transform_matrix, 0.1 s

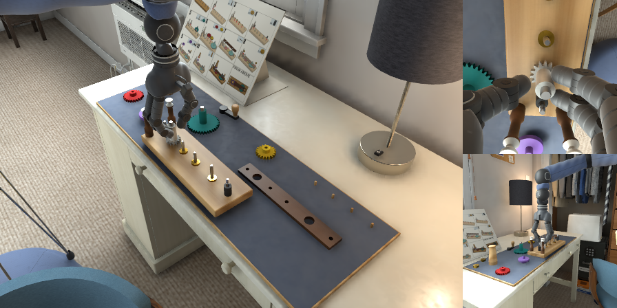R 628 -161 95, -1 1 -100, -98 -18 1, 22, tips 0 -22 177, 15 22 178, -15 24 178. Base. Camera 402 -949 701, 33 67 -66, 89 -45 -1
matrix: 0.184 -0.983 -0.012 0.628 -0.983 -0.184 0.012 -0.161 -0.014 0.010 -1.000 0.095; gripper: 0.022; thumb: 0.000 -0.022 0.177; index: 0.015 0.022 0.178; middle: -0.015 0.024 0.178
base: 0.000 0.000 0.000

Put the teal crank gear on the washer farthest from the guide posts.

matrix: 0.184 -0.983 -0.012 0.628 -0.983 -0.184 0.011 -0.161 -0.013 0.010 -1.000 0.095; gripper: 0.025; thumb: 0.000 -0.024 0.177; index: 0.015 0.023 0.178
